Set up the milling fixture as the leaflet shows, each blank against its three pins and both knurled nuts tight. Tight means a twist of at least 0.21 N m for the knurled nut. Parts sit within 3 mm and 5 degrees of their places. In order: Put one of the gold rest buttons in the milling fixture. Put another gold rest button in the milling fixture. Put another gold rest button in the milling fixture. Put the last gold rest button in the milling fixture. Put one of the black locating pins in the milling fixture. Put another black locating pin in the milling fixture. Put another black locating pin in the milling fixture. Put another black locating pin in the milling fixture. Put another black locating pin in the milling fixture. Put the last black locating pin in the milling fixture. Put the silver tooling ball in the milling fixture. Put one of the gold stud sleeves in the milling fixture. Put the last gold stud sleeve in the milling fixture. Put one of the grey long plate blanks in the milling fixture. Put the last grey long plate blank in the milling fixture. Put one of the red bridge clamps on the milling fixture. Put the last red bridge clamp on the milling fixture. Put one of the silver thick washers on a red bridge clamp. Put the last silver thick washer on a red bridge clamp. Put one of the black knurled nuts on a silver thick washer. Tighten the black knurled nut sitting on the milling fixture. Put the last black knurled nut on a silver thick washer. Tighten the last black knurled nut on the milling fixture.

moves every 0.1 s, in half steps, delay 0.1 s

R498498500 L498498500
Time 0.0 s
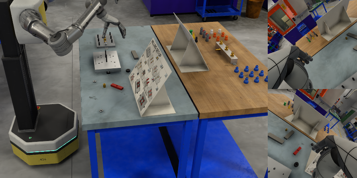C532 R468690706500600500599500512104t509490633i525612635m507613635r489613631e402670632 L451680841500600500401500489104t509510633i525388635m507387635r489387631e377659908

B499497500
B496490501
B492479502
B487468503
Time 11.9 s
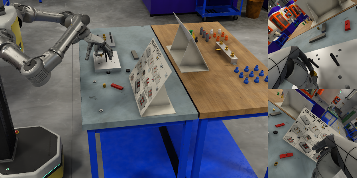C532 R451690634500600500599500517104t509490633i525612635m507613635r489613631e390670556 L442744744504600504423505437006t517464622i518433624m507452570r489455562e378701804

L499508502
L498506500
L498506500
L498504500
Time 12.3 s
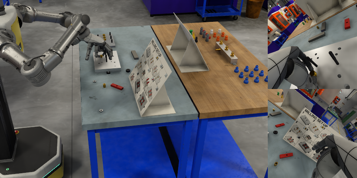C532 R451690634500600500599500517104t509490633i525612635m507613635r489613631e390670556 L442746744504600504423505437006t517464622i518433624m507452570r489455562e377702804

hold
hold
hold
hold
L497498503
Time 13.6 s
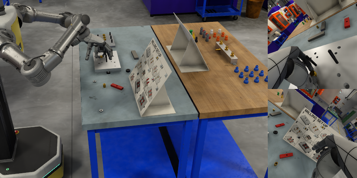C532 R451690634500600500599500517104t509490633i525612635m507613635r489613631e390670557 L442747744504600504423505437006t517465622i518432624m507452570r489455562e377702804

L497498503
L497478503t500501499i500499500
L498458509t500501500i500499500
L497448540500498500500t499505500i499495500m500500502r500500501
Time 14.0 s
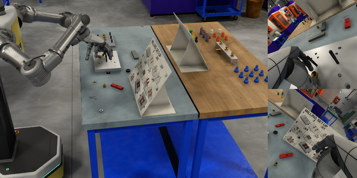C532 R451690634500600500599500517104t509490633i525612635m507613635r489613631e390670557 L442743745504600504423506437008t517466622i518431624m507452570r489455562e377701805

L499448579500494500500t499506500m500501506r500501505e470458553
L497460616500488500500t499505500m500501508r500501506e449456570
L496472637500484500500r500501506e437462571
L497484647500480500500m500500504r500501504e430470567
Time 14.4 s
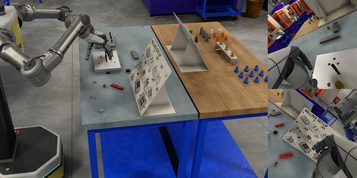C532 R451690634500600500599500517104t509490633i525612635m507613635r489613631e390670557 L442735766504600504428505431016t516472622i517426624m507453577r489456568e367692818

L497490649500478500500m500500503r500501503e432470558
L497498647500478500500e436472549
L496502645500478500500e438476542
L497508647500478500500e443482535
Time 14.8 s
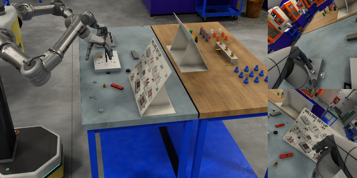C532 R451690634500600500599500517104t509490633i525612635m507613635r489613631e390670556 L442735797503600504439504421016t516472622i517426624m507453580r489457571e353686829

L496518643502480500500e453488526
L497528624501486498500e465498517
L497538597501492498500e472506511
L498542558501496498500
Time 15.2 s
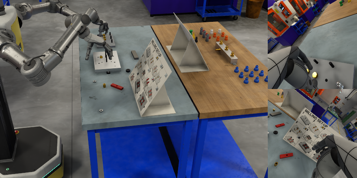C532 R451690634500600500599500517104t509490633i525612635m507613635r489613631e390670556 L442740824502600504448504415016t516472622i517426624m507453580r489457571e344684834

L497542523
L499528502
hold
hold
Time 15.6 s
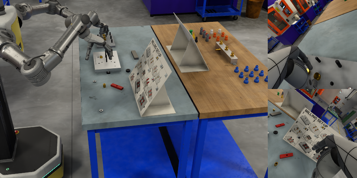C532 R451690634500600500599500517104t509490633i525612635m507613635r489613631e390670557 L442746827503600504449505414016t516472622i517426624m507453580r489457571e343687834

L498498499
hold
hold
L500500498
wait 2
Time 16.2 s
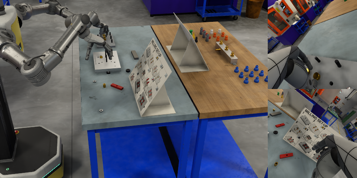C532 R451690634500600500599500517104t509490633i525612635m507613635r489613631e390670557 L442747827503600504449505414016t516472622i517426624m507453580r489457571e343687834

L498496499
hold
hold
L500510498
L500522498
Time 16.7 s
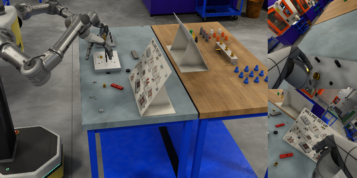C532 R451690634500600500599500517104t509490633i525612635m507613635r489613631e390670557 L442746827503600504449505414016t516472622i517426624m507453580r489457571e343688834

L500524498
L498516500
hold
L498500499
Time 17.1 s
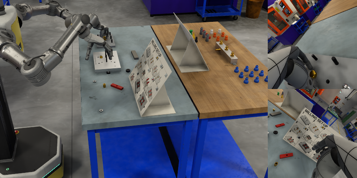C532 R451690634500600500599500517104t509490633i525612635m507613635r489613631e390670557 L442751826503600504449505414016t516472622i517426624m507453580r489457571e343690833

hold
Lt500501501
Lt500499501i500502500
Lt501496501i501505500
Li501505500
Lt501495500i501506500
